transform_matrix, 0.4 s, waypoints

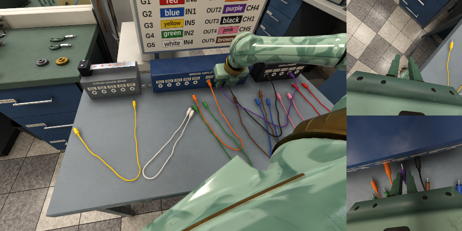R 417 -473 51, 31 -15 -94, -44 -90 0, 12. L 466 316 152, 34 1 -94, 1 -100 0, 23. Base. Head -35 53. Camera 140 -42 473, 49 -34 -80, -57 -82 0
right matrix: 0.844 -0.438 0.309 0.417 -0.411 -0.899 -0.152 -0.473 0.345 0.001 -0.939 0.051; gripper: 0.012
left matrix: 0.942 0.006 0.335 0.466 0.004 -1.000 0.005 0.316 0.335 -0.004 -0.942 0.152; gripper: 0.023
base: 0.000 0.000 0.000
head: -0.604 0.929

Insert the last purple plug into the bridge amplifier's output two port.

right matrix: 0.846 -0.435 0.308 0.422 -0.408 -0.900 -0.150 -0.476 0.342 0.001 -0.940 0.051; gripper: 0.000
base: 0.000 0.000 0.001
